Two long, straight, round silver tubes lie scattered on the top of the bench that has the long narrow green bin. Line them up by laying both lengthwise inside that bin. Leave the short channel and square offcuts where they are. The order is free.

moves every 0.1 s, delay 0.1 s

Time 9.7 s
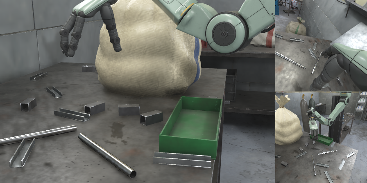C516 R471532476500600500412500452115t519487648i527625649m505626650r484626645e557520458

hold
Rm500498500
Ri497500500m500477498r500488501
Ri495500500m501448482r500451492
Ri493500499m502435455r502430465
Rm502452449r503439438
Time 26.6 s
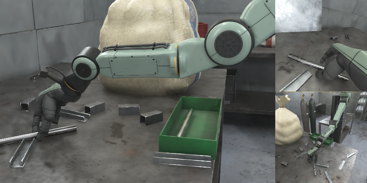C516 R429589470463590478451501587019t520530648i520583650m508552589r487549580e550523437

R501508499
R500500500t500499500i500501500
Rt499502500i500498500m500500499
Rt500506499i501494499m500500497r500500497
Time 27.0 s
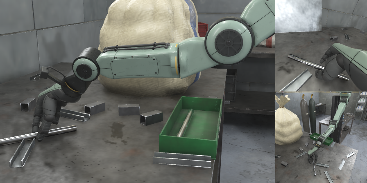C516 R429589470463590478451501587019t520529648i520583650m508553589r487549580e550523437

Rt500509499i501492499m500499496r500500496
Ri501492499m500500496
Rt500506499m500500496r500500497
R500500499t499494501i499503501m499501504r500499504
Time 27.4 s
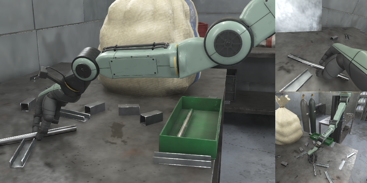C516 R429590470463590478451502587008t520537647i521576649m508552586r487549576e550523437

Ri499501501
R500499500t500503500i500497500m500500504r500500503
Rt502518495i503483495m500500498r500501497
Rt502521494i503482494m500500496r500500496
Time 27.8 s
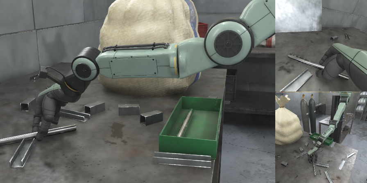C516 R429589470463590478451502587012t519533648i521576650m508553589r487548580e550523436

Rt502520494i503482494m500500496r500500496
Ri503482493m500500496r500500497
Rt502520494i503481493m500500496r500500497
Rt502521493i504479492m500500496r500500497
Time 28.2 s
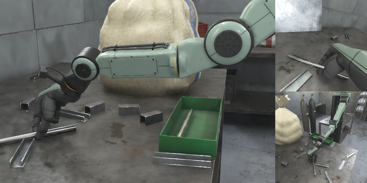C516 R429589470463590478451502587003t520540647i521572649m508553583r487549574e550523436

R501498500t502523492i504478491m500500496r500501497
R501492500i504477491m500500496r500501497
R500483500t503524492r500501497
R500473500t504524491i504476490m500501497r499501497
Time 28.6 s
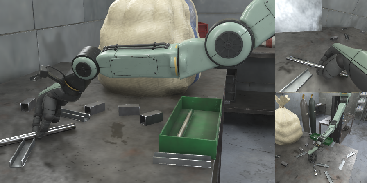C516 R429587470463590478451502587003t519540647i522572649m508553578r487550570e551524436

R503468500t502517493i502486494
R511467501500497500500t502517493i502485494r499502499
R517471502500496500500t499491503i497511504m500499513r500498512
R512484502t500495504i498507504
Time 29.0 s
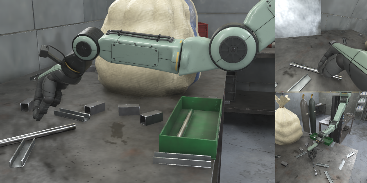C516 R432573470463590477449501586000t519549645i523562647m508554576r486551568e556529436

Rt500497503i499505503
Rt501502501i500499501
R499501500500500500500t501505500i501495500
R497500500t500495500i499504500
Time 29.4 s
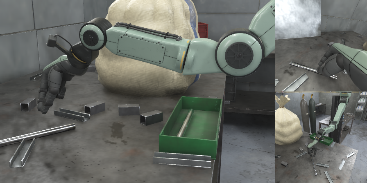C516 R434571471464590477448501585000t519546648i522568650m508553589r486548580e557529436

R491500499500499500500t500490500i499508500
R487506499500498500500t500486500i498512500
R487517500500497499500t500487500i498512500
R490524500500497500500t500491500i499509500
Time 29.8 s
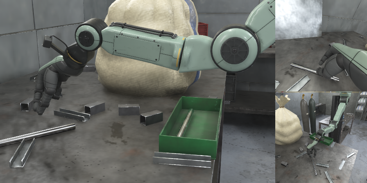C516 R430573471464590476446501584009t519536648i521576650m508553589r486548580e552525437

R496524500500497500500
R500520500
R501514500
R501508500
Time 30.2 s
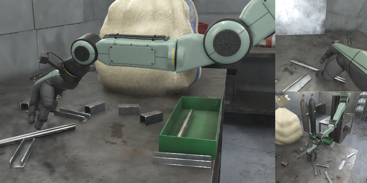C516 R428583471466590474443502582019t519530648i520583650m508553589r486548580e550523438

hold
hold
hold
hold
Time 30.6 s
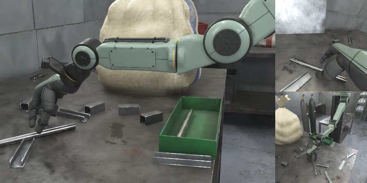C516 R428584471466590475443502582019t519530648i520583650m508553589r486548580e551523438

R500501499
R500504499
R501505500
R501505500
R501506500
